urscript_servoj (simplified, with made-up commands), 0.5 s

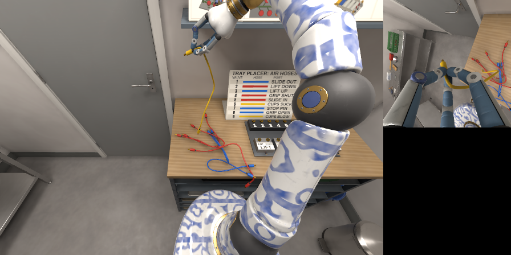R joints 35 24 52 58 17 84 122, 557 134 508, 21 63 -74, -24 -71 -67, 3, tips 0 -9 147, 7 4 146, -8 7 148. Torso joints 594. Base. Head 0 50. Camera 17 151 734, 64 0 -77, 0 -100 0
servoj([0.6058, 0.4133, 0.9158, 1.0147, 0.2960, 1.4710, 2.1237])
rq_move(250)
set_thumb([0.000, -0.009, 0.147])
set_index([0.007, 0.004, 0.146])
set_middle([-0.008, 0.007, 0.148])
set_torso([0.594])
set_base([0.000, 0.000, 0.0000])
set_head([0.0002, 0.8728])

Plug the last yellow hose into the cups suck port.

rq_move(255)
set_thumb([0.000, -0.004, 0.145])
set_middle([-0.003, -0.003, 0.143])
